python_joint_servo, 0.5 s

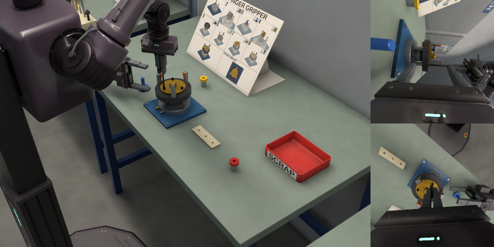R joints 132 7 -132 110 -43 29 -23, 425 -28 188, 0 0 -100, -52 85 0, 4. L joints 62 59 -124 102 40 32 -29, 428 78 107, 35 -94 0, 0 0 100, 85. Torso joints 823. Base. Camera -332 -1035 963, 50 60 -63, 74 -67 -4
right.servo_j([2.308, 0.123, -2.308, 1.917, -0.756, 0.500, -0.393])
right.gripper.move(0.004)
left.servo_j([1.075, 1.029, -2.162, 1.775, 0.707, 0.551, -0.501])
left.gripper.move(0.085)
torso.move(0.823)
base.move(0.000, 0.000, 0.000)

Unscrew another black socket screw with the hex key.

right.servo_j([2.286, 0.139, -2.298, 1.896, -0.785, 0.493, -1.594])
right.gripper.move(0.000)
left.servo_j([1.077, 1.031, -2.163, 1.778, 0.705, 0.551, -0.501])
torso.move(0.822)
